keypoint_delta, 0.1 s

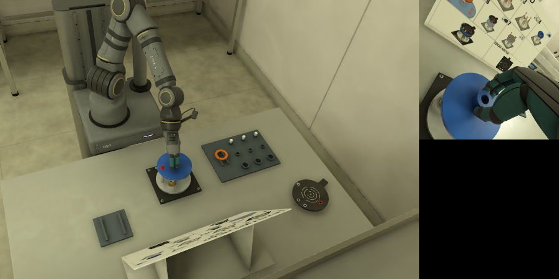R -2 978 751, 2 100 -1, 6 -1 -100, 23, tips 14 21 104, 20 58 105, 6 56 105. Base. Camera 1085, 9 75 66, 99 -12 0

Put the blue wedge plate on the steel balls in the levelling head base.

R499505500501500486499501516t501512497i499493498m500495498 B500500500
